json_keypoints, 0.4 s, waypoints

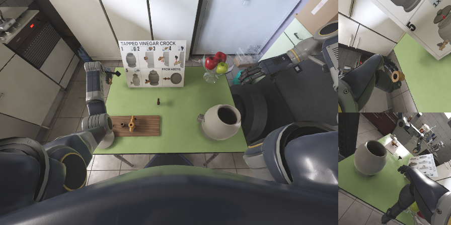R 440 -450 261, 0 0 -100, -1 100 0, 96, tips 15 -29 113, 21 123 113, 4 124 114, -12 124 111, -29 119 90. L 676 388 80, 0 29 -96, -100 0 0, 30, tips 15 -23 124, 23 -68 126, 6 -69 126, -10 -41 57, -22 -41 51. Base. Camera 96 -5 692, 44 -3 -90, -6 -100 0
{"right": {"points": [439.7, -450.5, 381.4, 440.9, -508.0, 261.2, 439.7, -392.0, 261.7], "thumb": [14.9, -29.2, 113.1], "index": [21.3, 122.7, 112.7], "middle": [4.3, 123.7, 114.3], "ring": [-12.3, 123.8, 110.6], "little": [-29.0, 119.5, 90.0]}, "left": {"points": [675.7, 353.1, 194.4, 650.8, 388.1, 79.6, 700.9, 388.3, 79.7], "thumb": [15.1, -23.2, 124.4], "index": [23.3, -67.9, 125.7], "middle": [6.3, -68.8, 125.5], "ring": [-9.6, -41.4, 57.0], "little": [-21.8, -41.5, 51.4]}, "base": [0.0, 0.0, 0.000]}

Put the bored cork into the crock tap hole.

{"right": {"points": [440.0, -450.8, 380.6, 441.4, -508.3, 260.3, 439.3, -392.3, 260.8], "thumb": [14.8, -29.4, 113.0], "middle": [4.3, 124.0, 113.9], "ring": [-12.4, 123.8, 110.6], "little": [-29.2, 120.1, 89.3]}, "left": {"points": [675.5, 355.2, 194.5, 658.2, 390.3, 79.6, 693.8, 390.1, 79.7], "thumb": [15.9, -37.7, 121.2], "index": [22.5, -61.7, 124.3], "middle": [6.1, -61.1, 123.1], "ring": [-10.6, -42.6, 55.9], "little": [-21.6, -41.8, 50.5]}, "base": [0.2, 0.0, 0.000]}
